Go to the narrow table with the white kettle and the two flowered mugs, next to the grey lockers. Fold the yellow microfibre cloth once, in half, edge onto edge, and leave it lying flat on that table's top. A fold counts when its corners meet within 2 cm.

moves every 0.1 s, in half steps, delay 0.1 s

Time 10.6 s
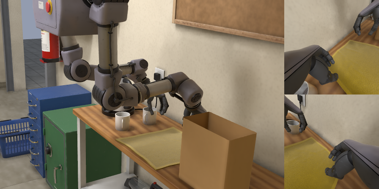C517 R554644610481597515563500578031t515524624i523570625m505570625r487570622l467571609e476593550 L524648660503594466401500489031t515476624i523430625m505430625r487430622l467429609e436592626

R553524514496510494500 L542520524504494500500
R563532512495512493500 L549528528506492501500
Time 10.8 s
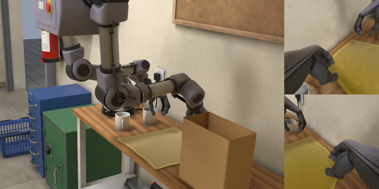C517 R557645611482597515564500577031t515524624i523570625m505570625r487570622l467571609e479592551 L527649662504594467401500488031t515476624i523430625m505430625r487430622l467429609e439591627

R573542510491516491500 L555536528508490502500
R575550509490518489500 L555544528510490502500
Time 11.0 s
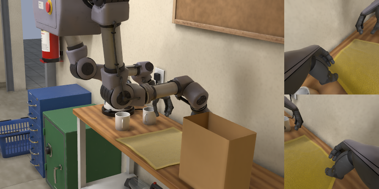C517 R564649612485598514567500574031t515524624i523570625m505570625r487570622l467571609e484592553 L531652665504595468401500485031t515476624i523430625m505430625r487430622l467429609e443590630

R572558508490518489500 L551548527511490501500
R560564504491518491500 L542552522509490500500
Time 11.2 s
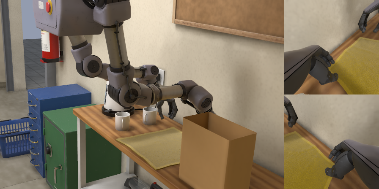C517 R572654613489599511572500570031t515524624i523570625m505570625r487570622l467571609e490591556 L537656668505596471402499482031t515476624i523430625m505430625r487430622l467429609e449588633

R544560501493514492500 L531550515506490501500
R526552501495510493500 L519544511506492501500
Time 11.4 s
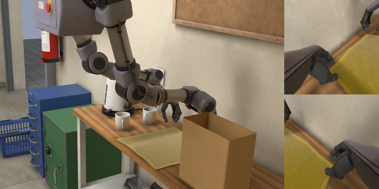C517 R579660614492599508576500565031t515524624i523570625m505570625r487570622l467571609e496589558 L542662670505597474402500479031t515476624i523430625m505430625r487430622l467429609e455585636

R513540502495506496500 L511536505
R504532500497504496500 L504528502504498500500
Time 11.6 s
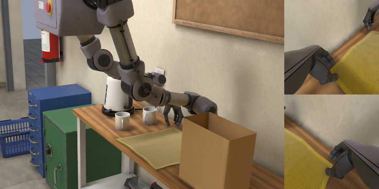C517 R582666614495600507578500562031t515524624i523570625m505570625r487570622l467571609e500587561 L545666672506597476403500476031t515476624i523430625m505430625r487430622l467429609e459582639

R502524501499504497500 L502520501
R500516500 L498514499
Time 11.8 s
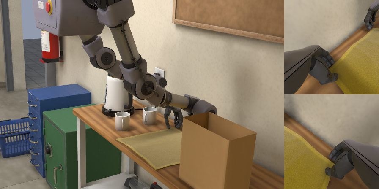C517 R583669614496600506579500561031t515524624i523570625m505570625r487570622l467571609e502586562 L545669672506597478403500475031t515476624i523430625m505430625r487430622l467429609e461581641

L496510498
Lr500498501
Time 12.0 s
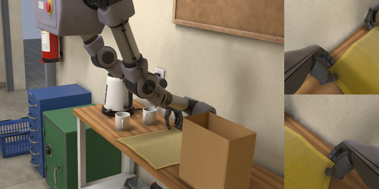C517 R583670614497600506580499560032t515523624i523570625m505570625r487570622l467571609e503585563 L546670672506597479403501475031t515477624i523430625m505431625r487432621l467429609e462580641

Lt499499500m500498501r500497501
hold
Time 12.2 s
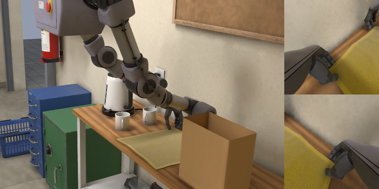C517 R583670614496600505580500560032t515523624i523570625m505570625r487570622l467571609e503585563 L546670672506598479403501475031t516477624i523430625m505431625r487432621l467429609e462580641

Rt500503500i500497500m500497500r500497500l501497500 Lt499497500i500503500m500502501r500501501l501503500
R494508495t500505500i500495500m500495500r500495500l501495500 L491508496t499495500i500505500m500504500r500504501l501505500
R490508493m500495500r500495500l501495500 L487508494m500504500l501505500
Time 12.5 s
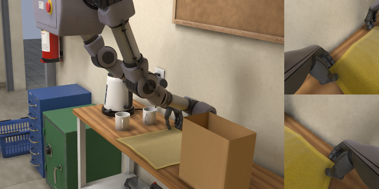C517 R583670614496600505580500560030t515523624i522568625m505568625r487568622l467569609e503585563 L546670673506598479403501475029t515476624i522432625m505432625r487433621l467430609e462580641

R488508492i500495500m500495500r500495500l501495500 L486508491t500495500i500505500m500505500r500505500l501505500
R487508494t499504500i500495500m500495500r500495500l501495500 L485508490t500496500i500505500m500504500r500505500l501505500
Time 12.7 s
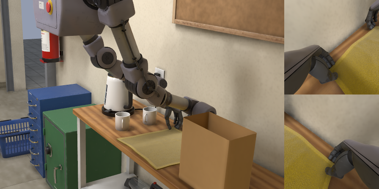C517 R583670614496600506580499560023t516527624i522565625m505565625r488565622l468566609e502586563 L545670672506598479403501475023t515473624i522435625m505435625r488435622l468434609e461581641

R487508494t500503500i500495500m500495500r500495500l501495500 L486508491t500496500i500505500m500505500r500505500l501505500
R486508491t500503500i500495500m500495500r500494500l501495500 L486508491t500496500i499505500m500505500r500505500l501505500
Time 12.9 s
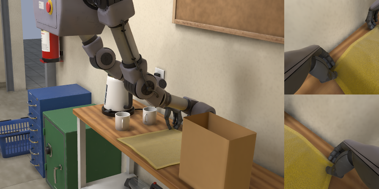C517 R582670613497600506580499560018t515529624i522562625m505562625r488562622l469563609e502586562 L545670672506598479403501475017t515469624i522438625m505438625r488438622l469437609e461581640

R486508491t500503501i500495500m500495500r501494500l501495500 L486508491t500497500i499505500m500505500r500505500l501505500
R488508492t500502501i499495500m500495500r501494500l501495500 L486508491t500497500i499506500m500505500r500505500l501505500
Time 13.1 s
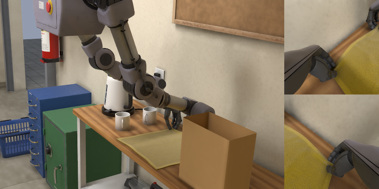C517 R582670613497600506580499560012t515532624i522559626m505559626r488558622l469560609e501586562 L544670672506598479403501475011t515467624i522441626m505441625r488441622l469440609e460582639

R487508494t500502501i499494500m500494500r501494500l501495500 L486508491t500497500i499506499m500505500r500505500l501506500
R487508494t500504500i499494499m500494499r501494500l501494500 L486508491t500497500i499506499m500505500r500505500l501506500
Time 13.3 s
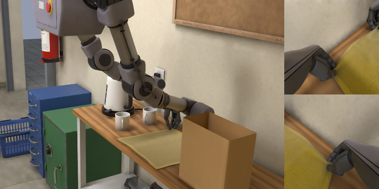C517 R581670613497600506580499560007t515534624i521557626m505556626r489554622l470556609e500587561 L544670671506598479403501475006t515465624i521444626m505444625r488444621l470443610e459582639

R486508491t500504500i499492499m500493499r501494500l501494500 L486508491t500497500i499506499m500505500r500505500l501506500
Rt500503500i499492499m500492499l501494500 Lt500496500m500505500r500505500l501505500
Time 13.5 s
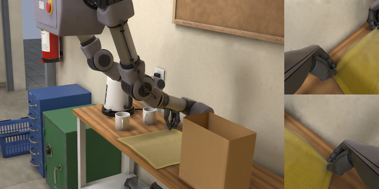C517 R581670612497600506580499560005t515535624i521555626m505555627r489551622l471553610e499587561 L543670671507598479403501475003t515464624i521446626m505446625r489447622l471447610e458583638

Rt500500499i499492498r500497499 Lt499495500i499506499m500505500r500505500
R489506495t501514496i499490497m500493497 L490506493t500499500m500506500
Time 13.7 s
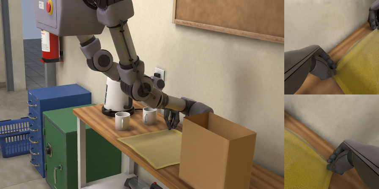C517 R581670612497600506580499560003t515535625i521552626m505553627r489548622l471549610e499587561 L543670671507598479403501475002t515464625i521447626m505448626r489451622l471450610e458583638

R488498492t504531487i499483493m500490494 L488496492497502501500t501485495i499509497m500505498
R488484492t507544476i498476487m500486491 L486486491495504502500t503467486i498518492m500509495
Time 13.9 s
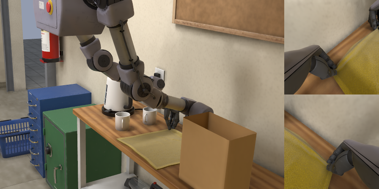C517 R580670612497600506580499560000t514536624i521551626m505551627r489547621l472548610e498587560 L543670671506598479403501475001t515465625i521449626m505450627r489453622l472451610e458583638

R494470495t507543475i498474486m500486491 L491472496496504500500t505457478i498523489m500512493
R498464499 L497464501496506498500t504464483i498520491m500510494
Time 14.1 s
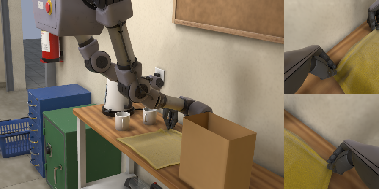C517 R579668611497600506580499560000t514538624i521551626m505551626r489547621l472548610e497588560 L541668669506597477403500476000t515463625i521448626m505450626r489453622l472451610e456584637

R496468498 L496468498496506498500t503473488i499516493m500508495
R496474498 L496474500t503476490i499514494m500508496
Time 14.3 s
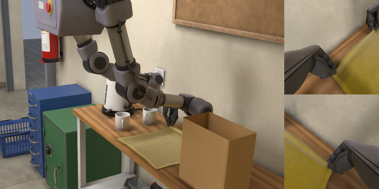C517 R579664611497600506580499560000t514539624i521551626m505552626r489547621l472548610e495589559 L541664669506597476402501478000t514463625i521448626m505449626r489453622l472451610e454585636

L496488498497502501500
R500496500 L500496500t503476491
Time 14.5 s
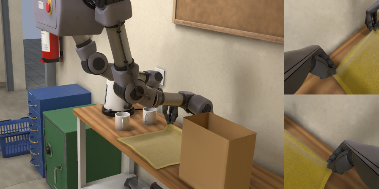C517 R578662611497600506580499560000t514539624i521551626m505552626r489547621l472548610e493589558 L541662669506597475402501479000t515462625i521448626m505449626r489453622l472451610e453586635

hold
hold
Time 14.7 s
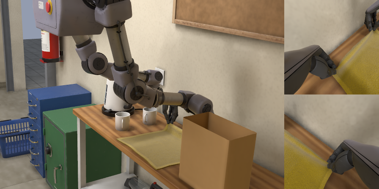C517 R578662611497600506580499560000t514539624i521551626m505552626r489547621l472548610e493589558 L541662669505597474402500480000t515462625i521448626m505449626r489453622l472451610e453586635

hold
hold
R495484497 L495484497498502499500
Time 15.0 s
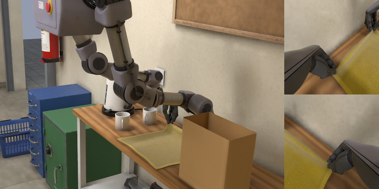C517 R578662611496600506580499560000t514539624i521551626m505552626r489547621l472548610e493589558 L541662669505596474402500480000t515462625i521447626m505449626r489453622l472451610e453586635

R488464492499498502500 L487464494496506498500
R476448484502496501500 L476448486494510499500
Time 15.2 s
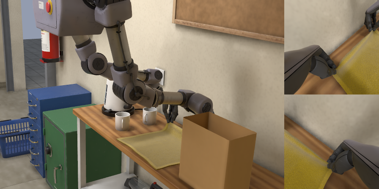C517 R578659611497600506580499560000t514539624i521551626m505552626r489547621l472548610e492590558 L540659669506596474402500481000t515462625i521447626m505449626r489453622l472451610e452586635

R466440479504496502500 L466442479492512498500t503474489i499517493
R452434470504496500500 L452436470491512496500t504470486i498519492m500510495
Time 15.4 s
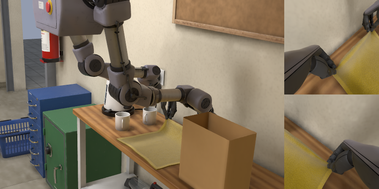C517 R575654609496600506579499561000t514539624i521551626m505552626r489547621l472548610e489591556 L537653667505596471401500484000t515462625i521447626m505449626r489453622l472451610e449587633

R440440463506494501500 L438440464491510496500t505466483i498521490m500511494
R428450455506494501500 L427450458492510494500t505462480i498523489m500513493
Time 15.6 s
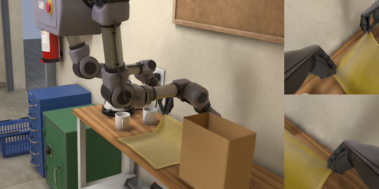C517 R570647606496600508578498563000t514539624i521551626m505552626r489547621l472548610e482592553 L532647664506595469401502488000t515462625i521448626m505449626r489453622l472451610e444589630

R422462450507494499500 L421464451494508495500t506459477i498525488m500514493
R418482450508494497500 L416482449496506494500t507456473i498528486m500515492
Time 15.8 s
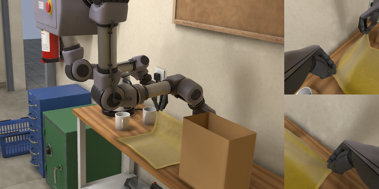C517 R562642601496599510577496564000t514539624i521551626m505552626r489547621l472548610e475593549 L524642660507594466400504491000t515462625i521448626m505449626r489453622l472451610e437591626

R416500449508494497500 L414498448497504492500
R418520450508494497500 L414520448498500490500t507455473m500516492
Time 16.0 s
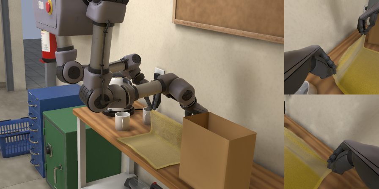C517 R554640596498599513575493566000t514539624i521551626m505552626r489547621l472548610e465593544 L516640654508594466400506493000t515462625i521448626m505449626r489453622l472451610e429593620

R421534451509496495500 L419536452501496489500i498528485
R427552454511498492500 L423552452503494488500t506461479i498524488m500514493
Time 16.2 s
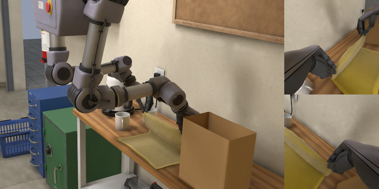C517 R545643591499599516574490567000t514539624i521551626m505552626r489547621l472548610e457591539 L507643649512593465401510492000t514462625i521448626m505449626r489453622l472451610e420593615

R434564457511500492500 L431562458508492488500t504468485i498520491m500512494
R449568467509500491500 L448566469508490488500t503475490i499516493m500510495
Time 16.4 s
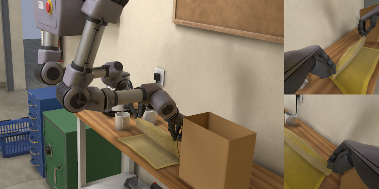C517 R538648587502598520573485567000t514539624i521551626m505552626r489547621l472548610e449589532 L499648645517593468402514490000t514462625i521448626m505449627r489453622l472451610e411591609

R465564477509498491500 L462564477508490488500t503476491
R476558486508498493500 L474558485507492490500
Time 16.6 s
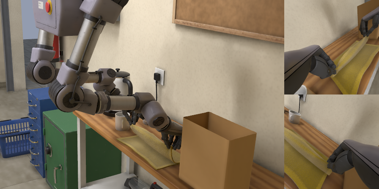C517 R533655583505597523572481566000t514539624i521551626m505552626r489547621l472548610e444587527 L495655642522593471403519487000t514462625i521448626m505449627r489453622l472451610e404590605

R483552490507500495500 L481552489506492492500
R490540493504500495500 L490540493505494494500
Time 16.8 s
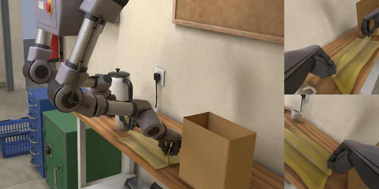C517 R531661582507596526571477566000t514539624i521551626m505552626r489547621l472548610e444586524 L492661640526593474404523485000t514462625i521447626m505449627r489453622l472451610e401589604

R495528496504500495500 L495528496504496495500
R498514499 L498514499
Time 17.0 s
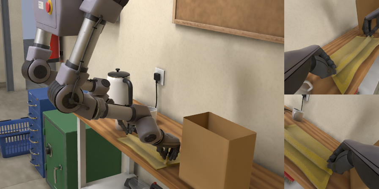C517 R530665582509596527571475566000t514539624i521551626m505552626r489547621l472548610e444587523 L491665640528593476405525483000t514462625i521447626m505449627r489453622l472451610e399588604

Lm500510495
hold
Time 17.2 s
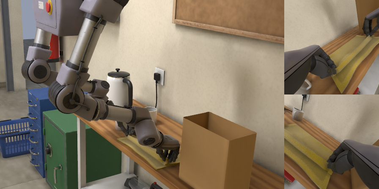C517 R530666582510596528571474566000t514539624i521551626m505552626r489547621l472548610e445587522 L491666640529593477405526483000t514462625i521447626m505449627r489453622l472451610e399588605

L500500500
Rt507540477i498474487r500501500l500501500 Li499516494m500509496
Rt504526487i499486493m500495495r499509502l498508501 Lt502487495i500506498m500500498r499492501l499494501
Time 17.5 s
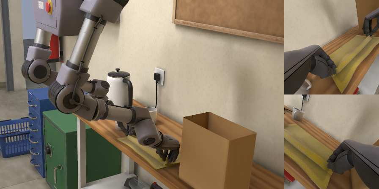C517 R530666582509596528571474566000t514539624i521551626m505552626r489547621l472548610e445587522 L491666640529593477405526483000t514462625i521447626m505449627r489453622l472451610e399589605

Rt502497499i501510500m500512499r498521502l495523502 Lt501508499i501487501m500488499r498479502l495478502
Rt501475501i503528501m500523499r497531501l494530500 Lt500523499i502475500m500475500r497470501l494469500
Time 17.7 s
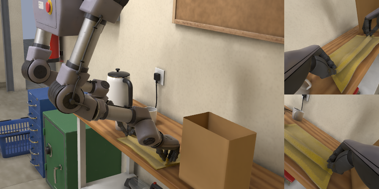C517 R530666582509596528571474566000t514540623i521552626m505554626r489552622l471553610e445587522 L491666640529593477405526483000t514462625i521447626m505447626r489449622l471447610e399589605

Rt501471501i503527499m500526499r498521499l495522499 Lt500527499i502475499m500472499r498479499l495477499
Ri502520499m500517500l498510498 Lt500518500i502482498m500483499l498490498
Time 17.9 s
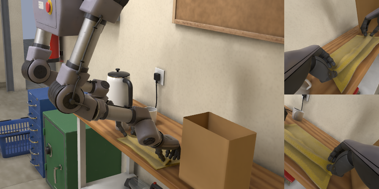C517 R530666582509596528571474566026t515527624i522569627m505569626r487573623l466574611e445587523 L491666640529593477405525483029t515475625i522431627m505431627r487428623l466426611e399589605

Rt500491500i501507499r500505499l499504499 Li501493499r499494499l499497499
Rt500499500i500501500
